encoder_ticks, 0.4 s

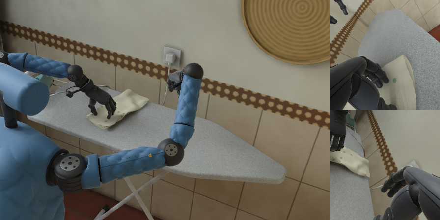R joints 115 56 -60 72 100 -83 -34, 657 -381 1071, 26 0 -96, 62 77 17, 49, tips 17 14 124, 27 80 125, 6 80 125, -16 80 121. L joints 127 15 -105 89 107 -42 -7, 583 -71 903, 14 -1 -99, -24 97 -4, 45, tips 17 -16 123, 26 -77 124, 6 -78 124, -15 -77 121. Torso joints 175. Camera -645 -861 1930, 77 31 -56, 42 -91 7
3355,2683,1370,2864,3186,1104,1656,49,17,14,124,27,80,125,6,80,125,-16,80,121,3489,2218,856,3065,3270,1572,1972,45,17,-16,123,26,-77,124,6,-78,124,-15,-77,121,175

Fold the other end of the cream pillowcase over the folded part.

3355,2683,1370,2864,3186,1104,1656,50,17,14,124,26,80,125,6,80,125,-15,80,121,3488,2222,853,3072,3264,1576,1977,45,17,-16,123,26,-77,124,6,-77,124,-15,-77,121,175
